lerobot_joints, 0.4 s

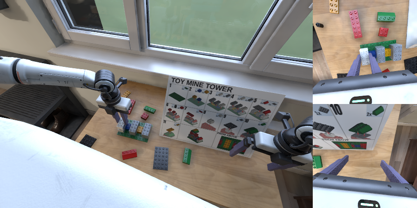R joints 66 60 -86 112 -107 80 -126, 399 -272 67, 0 0 -100, 0 -100 0, 128. L joints 82 67 -108 118 -106 69 62, 364 301 55, 0 0 -100, 12 -99 0, 31. Torso joints 394. Base. Head 22 52. Camera 140 28 591, 57 23 -79, 38 -93 0
{"right_j1.pos": 66.2, "right_j2.pos": 59.6, "right_j3.pos": -85.6, "right_j4.pos": 112.5, "right_j5.pos": -107.4, "right_j6.pos": 79.6, "right_j7.pos": -126.1, "right_grip.pos": 100, "left_j1.pos": 81.8, "left_j2.pos": 66.6, "left_j3.pos": -108.5, "left_j4.pos": 118.1, "left_j5.pos": -106.0, "left_j6.pos": 68.8, "left_j7.pos": 62.0, "left_grip.pos": 24, "t1.pos": 394.0, "forward.pos": 0.0, "left.pos": 0.0, "turn_left.pos": 0.0, "pan.pos": 22.1, "tilt.pos": 52.1}

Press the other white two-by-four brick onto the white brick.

{"right_j1.pos": 66.2, "right_j2.pos": 59.6, "right_j3.pos": -85.6, "right_j4.pos": 112.4, "right_j5.pos": -107.4, "right_j6.pos": 79.6, "right_j7.pos": -126.1, "right_grip.pos": 100, "left_j1.pos": 81.5, "left_j2.pos": 66.9, "left_j3.pos": -108.6, "left_j4.pos": 118.4, "left_j5.pos": -106.4, "left_j6.pos": 68.5, "left_j7.pos": 62.1, "left_grip.pos": 14, "t1.pos": 394.0, "forward.pos": 0.1, "left.pos": -0.1, "turn_left.pos": 0.0, "pan.pos": 22.0, "tilt.pos": 52.1}
